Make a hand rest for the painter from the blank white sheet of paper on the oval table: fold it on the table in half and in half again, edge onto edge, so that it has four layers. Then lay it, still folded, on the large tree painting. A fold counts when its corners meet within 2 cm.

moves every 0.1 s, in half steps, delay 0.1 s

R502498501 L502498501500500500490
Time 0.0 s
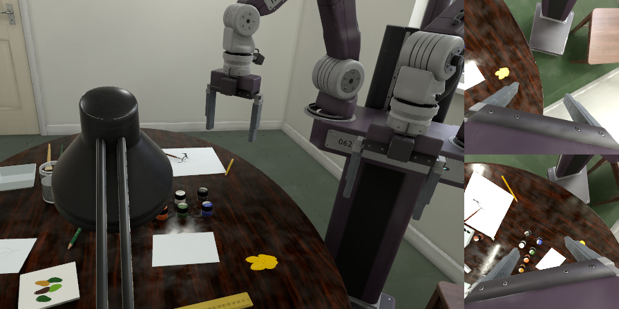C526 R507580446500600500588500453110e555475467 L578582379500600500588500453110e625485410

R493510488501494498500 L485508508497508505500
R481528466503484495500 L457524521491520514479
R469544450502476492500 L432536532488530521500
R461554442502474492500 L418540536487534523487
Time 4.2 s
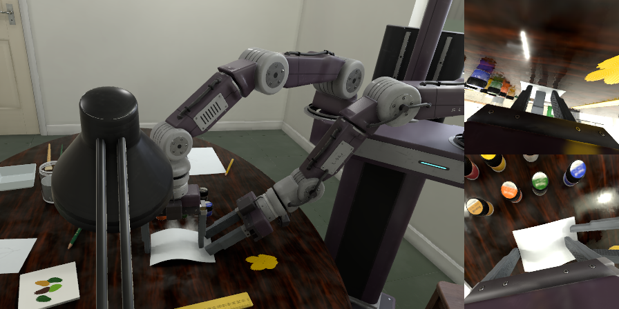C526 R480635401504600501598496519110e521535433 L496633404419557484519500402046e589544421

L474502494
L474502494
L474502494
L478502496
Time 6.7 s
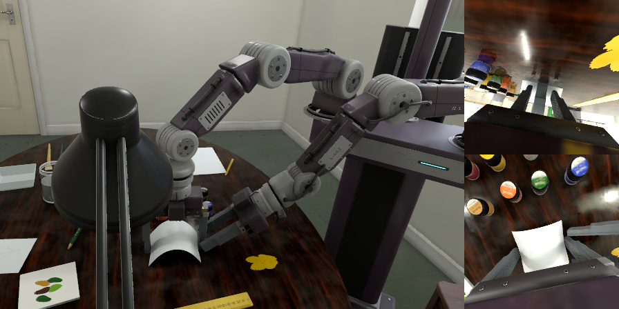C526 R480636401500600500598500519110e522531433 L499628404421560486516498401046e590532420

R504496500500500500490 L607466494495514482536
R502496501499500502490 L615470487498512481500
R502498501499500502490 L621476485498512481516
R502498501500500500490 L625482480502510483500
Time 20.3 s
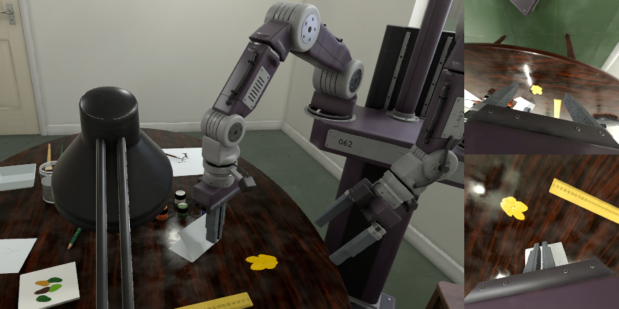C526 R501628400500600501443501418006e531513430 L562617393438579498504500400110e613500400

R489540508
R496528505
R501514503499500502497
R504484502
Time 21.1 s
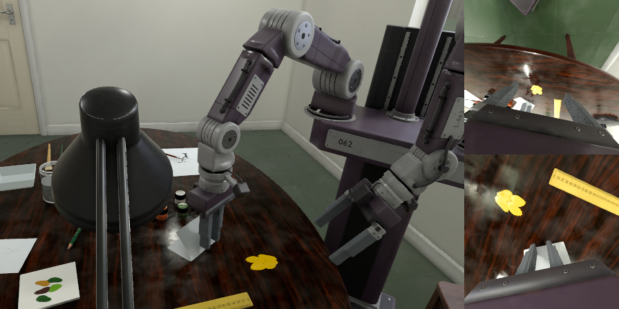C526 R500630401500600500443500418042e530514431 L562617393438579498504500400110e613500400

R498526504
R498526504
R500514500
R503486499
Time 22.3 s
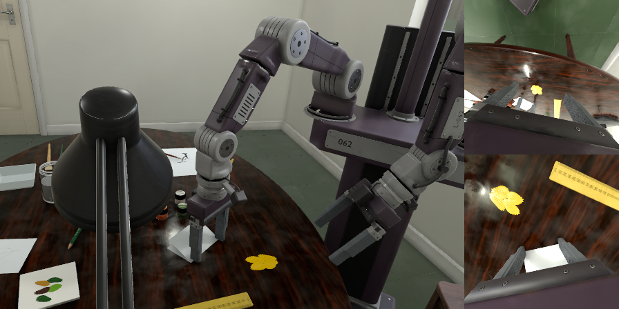C526 R499635401501600500443501418079e529518430 L562617393438579498504500400110e613500400

R504460500
R505460498
R504474500500500500516
R498488504
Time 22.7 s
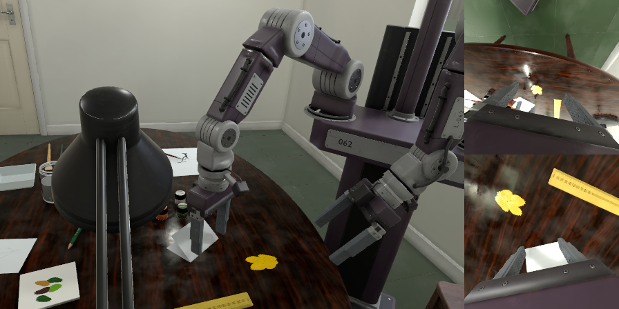C526 R499628401500600500443500418079e531513431 L562617393438579498504500400110e613500400

R492498507500500500530
R489502510
R489502510
hold
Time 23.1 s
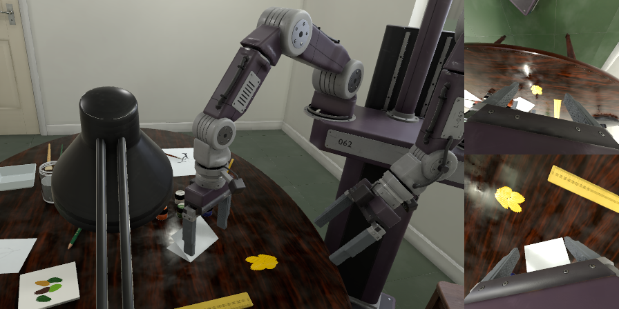C526 R497629403501600500443501418109e529514432 L562617393438579498504500400110e613500400

hold
hold
R492516503
R484534506
R487530505
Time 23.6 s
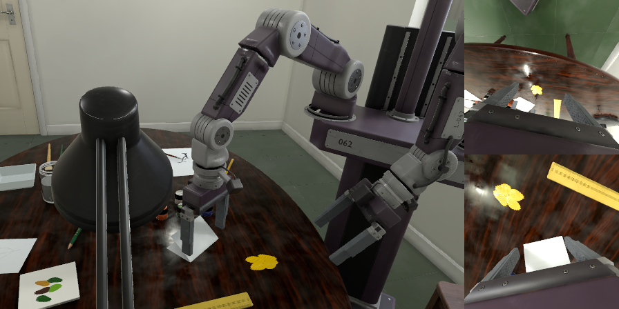C526 R495631403501600500443501418109e527518432 L563617393438579498504500400110e613500400

R496514503499498502500
R502506501
R504506500
hold
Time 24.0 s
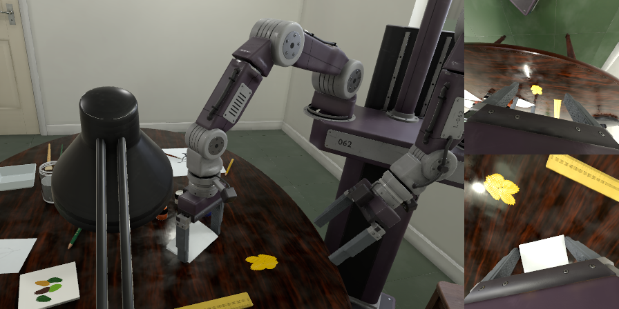C526 R494635404500600500444500417109e526520432 L562617393438579498504500400110e613500400

hold
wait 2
R502500501
hold
R502496501
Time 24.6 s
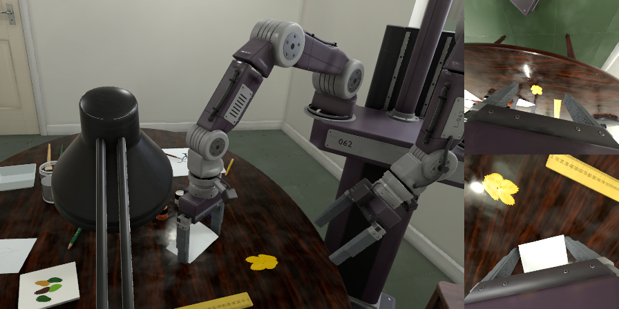C526 R494636403500600500444500417109e526520432 L562617393438579498504500400110e613500400

R502486501
R502478501
R505474498
R506476496
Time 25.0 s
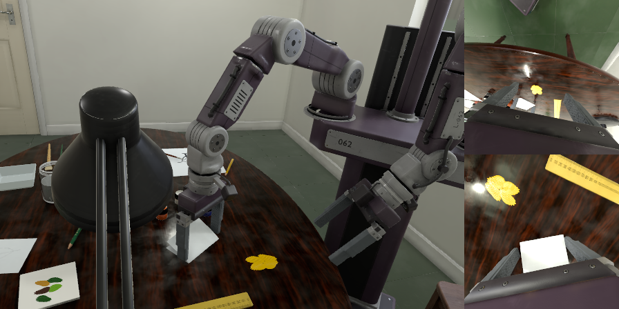C526 R494632403500600500444500417109e527517432 L562617393438579498504500400110e613500400

R504480495
R504488497
hold
hold
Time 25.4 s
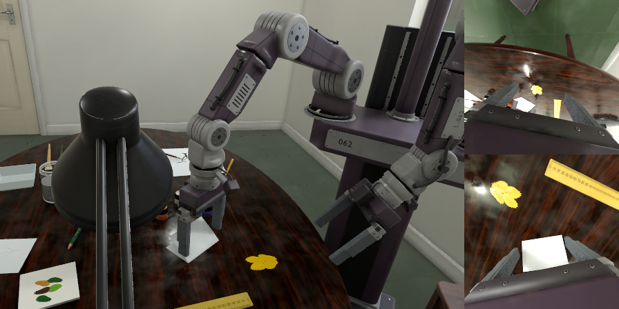C526 R495630402500600500444500417109e528516432 L562617393438579498504500400110e613500400

R502498496500508500500
R503498495500514500500
R504502495500510500500
R503508499
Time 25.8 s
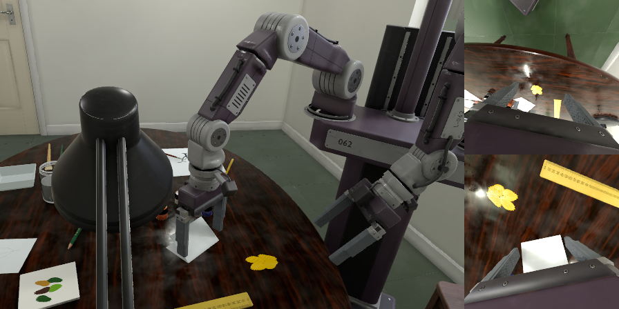C526 R495630401500600500439500421109e528516432 L562617393438579498504500400110e613500400

R502514501
R502516501
R502514501
R502512501
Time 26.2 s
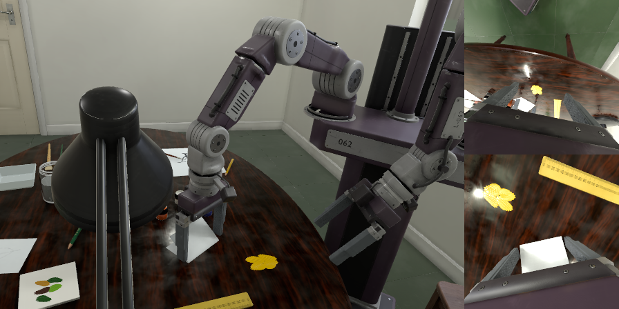C526 R495633401500600500438500421109e527519431 L562617393438579498504500400110e613500400

R502512501
R502510501
hold
hold
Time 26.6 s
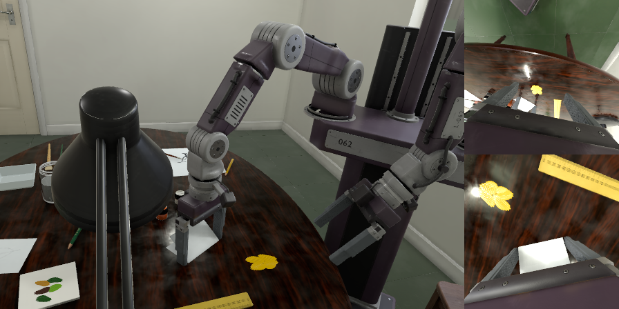C526 R495636401500600500439500421109e527521431 L562617393438579498504500400110e613500400

hold
hold
R502496501500500500490
hold
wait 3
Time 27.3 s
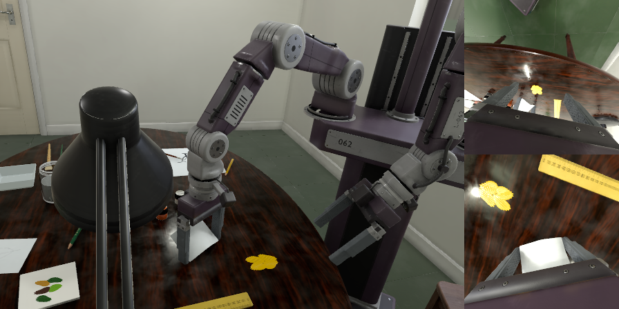C526 R495635402500600500438500421099e527521431 L562617393438579498504500400110e613500400

hold
R504498500500500500490
R504498500500500500490
R502498501500500500496
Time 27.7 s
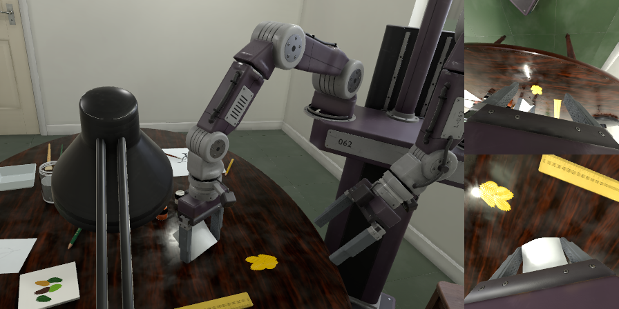C526 R495636401500600500439500421090e527521431 L562617393438579498504500400110e613500400

hold
R502498501500500500490
R502498501500500500490
R502498501500500500490
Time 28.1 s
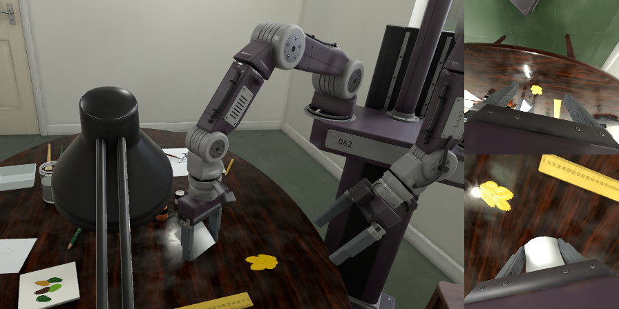C526 R495636401501600500439501421076e527521431 L562617393438579498504500400110e613500400

R502498501499500502490
R502498501499500502490
R503496499500500500496
hold
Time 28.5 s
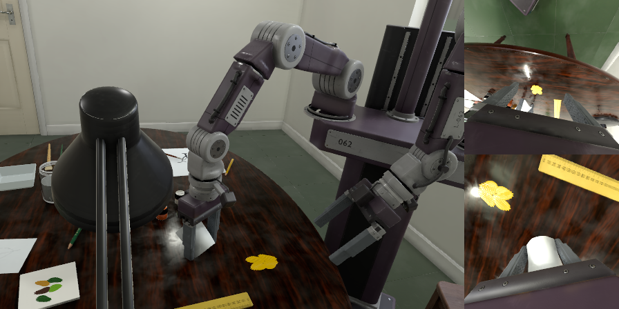C526 R495635401500600500438500421066e527521431 L562617393438579498504500400110e613500400

R504498502
hold
hold
R502498501500500500490
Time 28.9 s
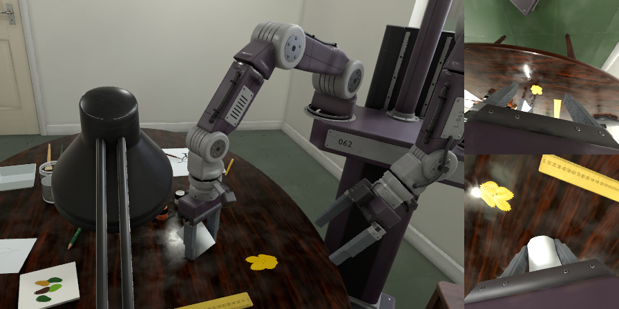C526 R495636401500600500438500421062e527521431 L562617393438579498504500400110e613500400

R502498501500500500490
R502498501500500500490
R502498501500500500490
R502498501500500500490
R502498501499500502490
